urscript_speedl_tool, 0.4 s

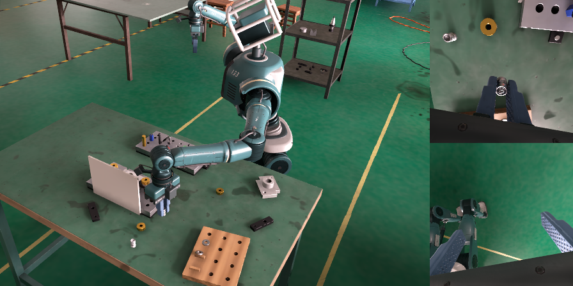R -67 737 1979, 0 100 0, -9 0 100, 110. L -118 900 925, 0 100 -1, 62 1 79, 15. Base. Camera 1003, 3 56 83, 100 -5 0

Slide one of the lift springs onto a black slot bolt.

speedl(in_tool([0.000, 0.000, 0.000, 0.00, 0.00, 0.00]), a=5) # right
rq_move(0) # right
speedl(in_tool([0.157, 0.103, -0.135, 0.00, 0.01, 0.05]), a=5) # left
rq_move(255) # left
set_base([0.000, 0.000, 0.000])
